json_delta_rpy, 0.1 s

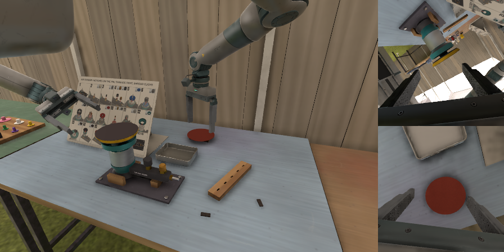R 630 -116 79, -1 0 -100, 48 88 0, 128. L 315 178 189, -17 -97 -19, 88 -24 42, 103. Base. Camera -105 -379 431, 83 36 -42, 39 -92 -2

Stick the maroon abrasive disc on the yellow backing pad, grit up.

{"right": {"position": {"x": 2.4, "y": 1.2, "z": -8.5}}}
